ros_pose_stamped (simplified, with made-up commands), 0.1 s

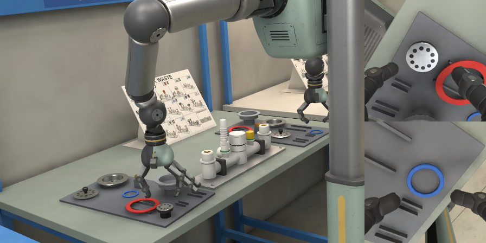R 271 -497 53, 0 0 -100, -83 -56 0, 53, tips 0 -36 133, 23 102 129, 0 35 134, -23 99 132. L 274 431 83, -1 0 -100, 84 54 -1, 61, tips 0 40 145, 23 -102 129, 0 -39 147, -23 -103 129. Base. Camera -706 1397 641, 65 -72 -25, -75 -65 -9
right_pose: {position: {x: 0.2712, y: -0.4967, z: 0.0533}, orientation: {x: -0.883, y: 0.469, z: 0.000, w: 0.000}}
right_gripper: {position: 0.0534}
right_thumb: {thumb_x: 0.0000, thumb_y: -0.0363, thumb_z: 0.1331}
right_index: {index_x: 0.0230, index_y: 0.1022, index_z: 0.1293}
right_middle: {middle_x: 0.0000, middle_y: 0.0348, middle_z: 0.1343}
right_ring: {ring_x: -0.0230, ring_y: 0.0994, ring_z: 0.1320}
left_pose: {position: {x: 0.2745, y: 0.4309, z: 0.0830}, orientation: {x: -0.478, y: -0.878, z: 0.002, w: 0.003}}
left_gripper: {position: 0.0614}
left_thumb: {thumb_x: 0.0000, thumb_y: 0.0403, thumb_z: 0.1449}
left_index: {index_x: 0.0230, index_y: -0.1022, index_z: 0.1293}
left_middle: {middle_x: 0.0000, middle_y: -0.0388, middle_z: 0.1467}
left_ring: {ring_x: -0.0230, ring_y: -0.1026, ring_z: 0.1292}
base: {forward: 0.0000, left: 0.0000, turn_left: 0.000}

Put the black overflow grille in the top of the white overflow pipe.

right_pose: {position: {x: 0.2712, y: -0.4965, z: 0.0534}, orientation: {x: -0.883, y: 0.469, z: 0.000, w: 0.000}}
right_gripper: {position: 0.0535}
right_thumb: {thumb_x: 0.0000, thumb_y: -0.0365, thumb_z: 0.1331}
right_index: {index_x: 0.0230, index_y: 0.1025, index_z: 0.1294}
right_middle: {middle_x: 0.0000, middle_y: 0.0347, middle_z: 0.1345}
right_ring: {ring_x: -0.0230, ring_y: 0.1022, ring_z: 0.1294}
left_pose: {position: {x: 0.2729, y: 0.4288, z: 0.0766}, orientation: {x: -0.478, y: -0.878, z: 0.002, w: 0.002}}
left_gripper: {position: 0.0617}
left_thumb: {thumb_x: 0.0000, thumb_y: 0.0407, thumb_z: 0.1449}
left_index: {index_x: 0.0230, index_y: -0.1022, index_z: 0.1294}
left_middle: {middle_x: 0.0000, middle_y: -0.0392, middle_z: 0.1468}
left_ring: {ring_x: -0.0230, ring_y: -0.1026, ring_z: 0.1294}
base: {forward: 0.0001, left: 0.0000, turn_left: 0.000}
